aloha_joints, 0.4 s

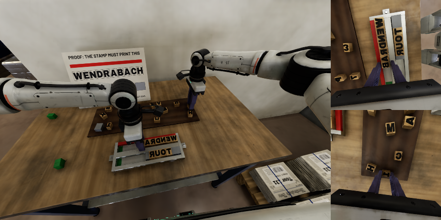R joints 97 26 -110 63 -76 78 122, 590 -210 33, 0 0 -100, 100 3 0, 29. L joints 95 26 -100 111 91 -80 -2, 384 62 35, 0 -1 -100, -100 -6 0, 37. Torso joints 355. Base. Camera 150 -10 465, 69 -9 -72, -12 -99 0
[1.655, 0.453, -1.745, 1.945, 1.588, -1.401, -0.029, 0.29, 1.699, 0.447, -1.927, 1.092, -1.328, 1.366, 2.135, 0.23, 0.355, 0.000, 0.000, 0.000]

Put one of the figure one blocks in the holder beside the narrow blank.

[1.722, 0.488, -1.711, 1.942, 1.667, -1.443, -0.082, 0.29, 1.763, 0.464, -1.901, 1.159, -1.317, 1.424, 2.038, 0.18, 0.355, 0.000, 0.000, 0.000]
